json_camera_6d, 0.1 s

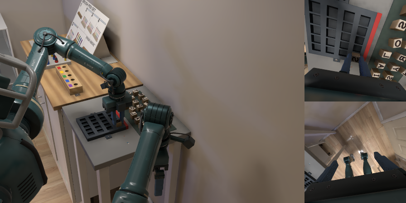R 7 208 883, -3 83 56, 14 56 -81, 110. L -142 80 1297, -3 82 56, 87 -26 42, 23. Base. Camera 837, 3 -83 -56
{"right": {"position": [0.007, 0.208, 0.883], "rotation": [0.989, -0.053, 0.138, 0.144, 0.561, -0.815], "gripper": 0.110}, "left": {"position": [-0.142, 0.080, 1.297], "rotation": [-0.494, -0.505, 0.708, 0.869, -0.256, 0.424], "gripper": 0.023}, "base": [0.000, 0.000, 0.000]}

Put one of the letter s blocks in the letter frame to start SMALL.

{"right": {"position": [0.007, 0.208, 0.883], "rotation": [0.989, -0.053, 0.139, 0.144, 0.561, -0.815], "gripper": 0.110}, "left": {"position": [-0.143, 0.084, 1.300], "rotation": [-0.494, -0.504, 0.708, 0.869, -0.256, 0.424], "gripper": 0.014}, "base": [0.000, 0.000, 0.000]}
